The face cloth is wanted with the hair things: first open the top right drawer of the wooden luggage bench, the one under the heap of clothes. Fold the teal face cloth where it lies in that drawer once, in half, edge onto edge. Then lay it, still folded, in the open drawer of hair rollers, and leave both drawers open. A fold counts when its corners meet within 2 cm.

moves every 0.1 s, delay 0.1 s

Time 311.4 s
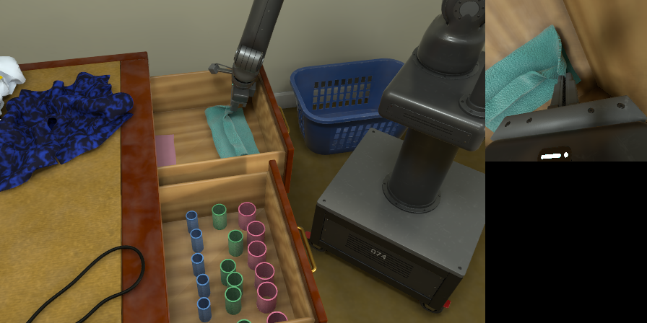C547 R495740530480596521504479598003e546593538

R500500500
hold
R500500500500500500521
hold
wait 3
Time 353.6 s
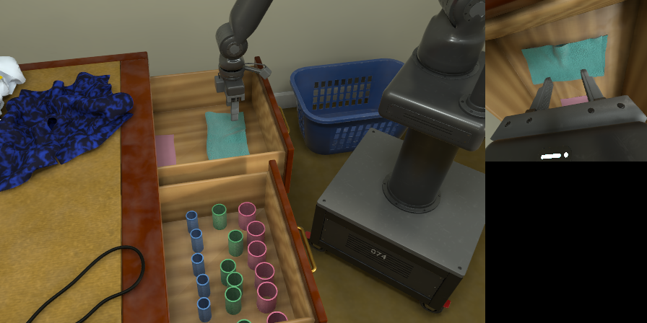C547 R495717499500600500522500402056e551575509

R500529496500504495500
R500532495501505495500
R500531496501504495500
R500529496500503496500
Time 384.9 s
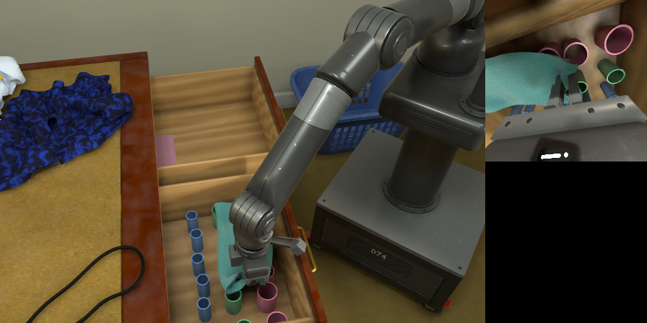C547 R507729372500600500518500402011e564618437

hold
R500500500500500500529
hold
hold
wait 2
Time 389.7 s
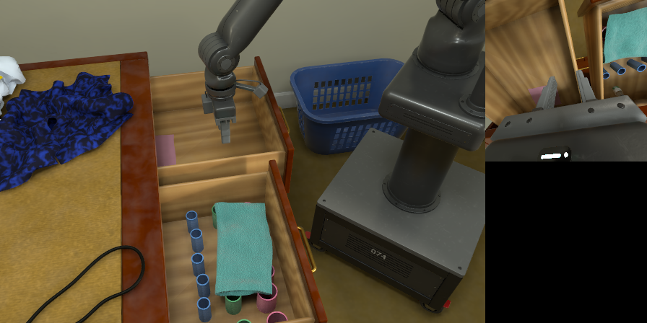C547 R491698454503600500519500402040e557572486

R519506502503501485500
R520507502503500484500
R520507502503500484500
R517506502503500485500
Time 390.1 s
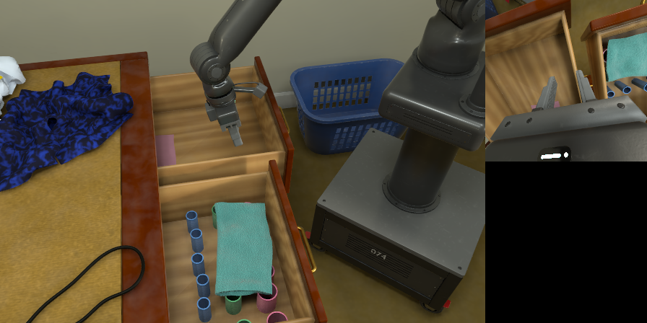C547 R499701455524597505519500402040e553578485

R513504502502500488500
R508502501
R503500500501501498500
hold
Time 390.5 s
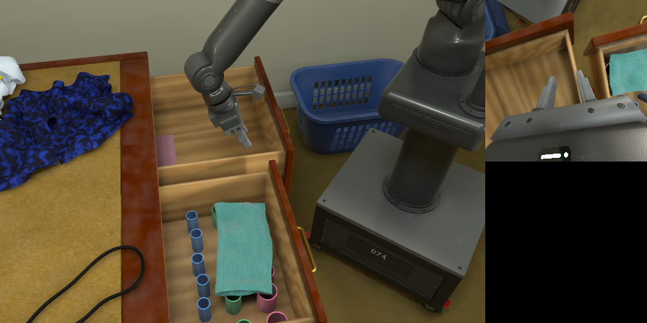C547 R505702455540591508518500402040e550583485

R500500500500500500500
R500498501500500500540
R500491502499500502540
R500481504499500504540
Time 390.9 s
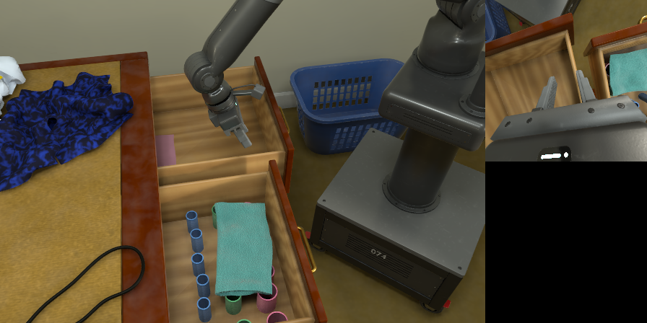C547 R505702455540591508518501402040e550583485

R501471505499500505540
R502465506499500506540
R501462507499499507540
R501462507499499507540
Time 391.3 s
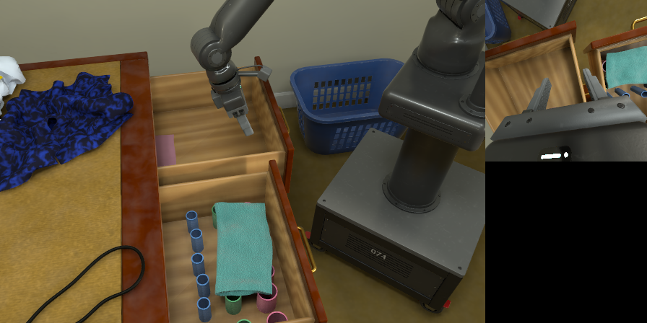C547 R505689458532594506518500402069e556573488

R502462507498500506537
R502464507498500506500
R501470506499500505500
R501479504500500504500
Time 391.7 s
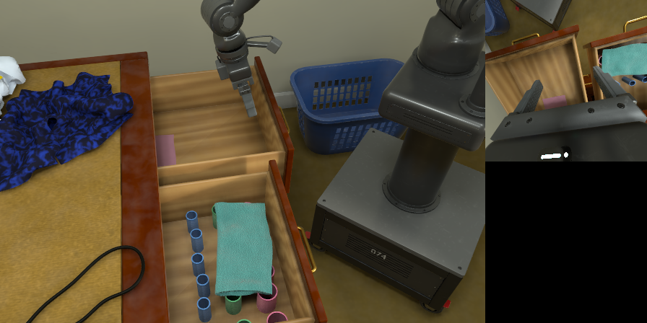C547 R505675460524597504519499402100e566560492

R500489502
hold
hold
hold
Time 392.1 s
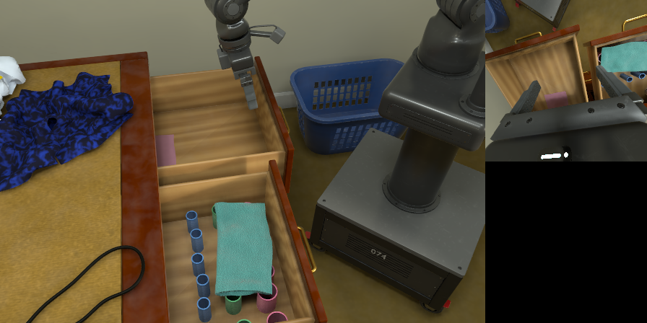C547 R505670461520598504519500402110e570556493

hold
hold
hold
hold
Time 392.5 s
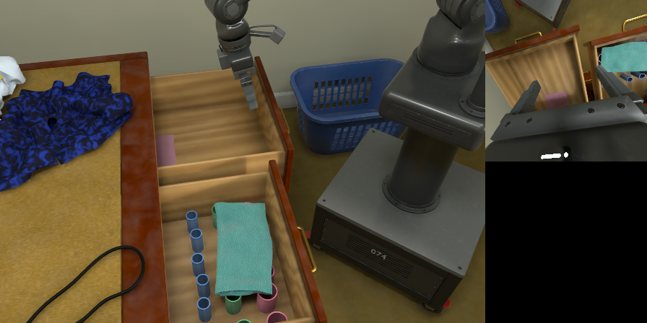C547 R505670461521598504519500402110e570556493

hold
hold
hold
hold
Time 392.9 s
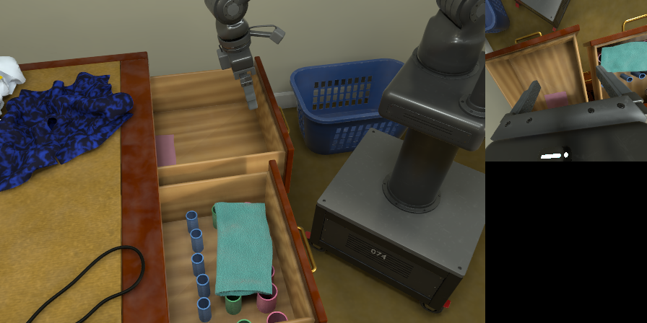C547 R505670461521598504519500402110e570556493

done
